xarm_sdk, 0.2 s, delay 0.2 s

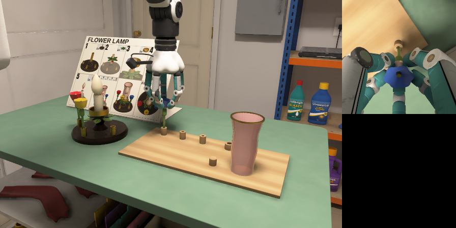R 690 -30 108, 0 0 -100, 99 -11 0, 26, tips 0 -23 147, 21 -7 147, 12 17 147, -11 16 147, -20 -6 147. Base. Camera -17 -339 338, 87 36 -33, 38 -92 1
arm.set_servo_cartesian([690.0, -29.9, 108.1, -179.8, -0.1, 83.8])
arm.set_gripper_position(140)
arm.move_thumb(0.0, -22.6, 147.0)
arm.move_index(20.8, -6.8, 146.9)
arm.move_middle(12.4, 17.0, 146.5)
arm.move_ring(-11.3, 15.8, 147.3)
arm.move_little(-19.7, -6.3, 146.8)
base.move(0.0, 0.0, 0.0)

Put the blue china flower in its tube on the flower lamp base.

arm.set_servo_cartesian([691.4, -30.1, 118.1, -179.8, -0.2, 83.7])
arm.set_gripper_position(55)
arm.move_thumb(0.0, -11.0, 140.7)
arm.move_index(3.3, -0.5, 137.7)
arm.move_middle(3.6, 5.1, 138.8)
arm.move_ring(0.0, 0.6, 137.1)
arm.move_little(-2.2, -0.8, 137.6)
